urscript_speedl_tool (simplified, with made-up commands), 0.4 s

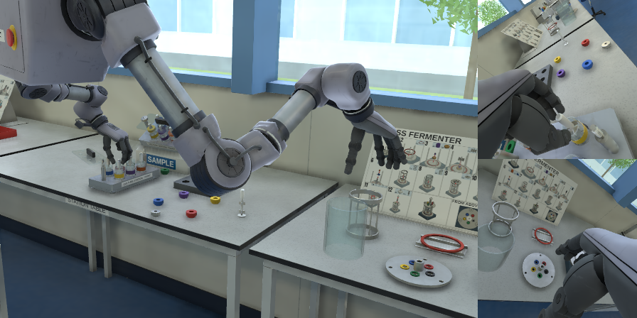R 299 322 1116, 0 100 0, 84 0 54, 96, tips 15 -12 123, 26 105 124, 5 106 125, -16 106 122, -40 102 103. L -421 520 1791, 11 99 -4, -96 12 25, 24, tips 15 -27 124, 22 -68 126, 5 -66 125, -11 -40 65, -27 -38 59. Base. Camera 1425, 1 27 96, 100 -3 0

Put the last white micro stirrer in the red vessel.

right: speedl(in_tool([0.000, 0.000, 0.000, 0.00, 0.00, 0.00]), a=5)
right: rq_move(0)
right: set_thumb([0.000, 0.000, 0.000])
right: set_index([0.000, 0.000, 0.000])
right: set_middle([0.000, 0.000, 0.000])
right: set_ring([0.000, 0.000, 0.000])
right: set_little([0.000, 0.000, 0.000])
left: speedl(in_tool([0.015, -0.076, -0.095, 0.00, 0.00, 0.02]), a=5)
left: rq_move(189)
left: set_thumb([0.000, 0.000, 0.000])
left: set_index([0.000, 0.000, 0.000])
left: set_middle([0.000, 0.000, 0.000])
left: set_ring([0.000, 0.000, 0.000])
left: set_little([0.000, 0.000, 0.000])
set_base([0.000, 0.000, 0.000])
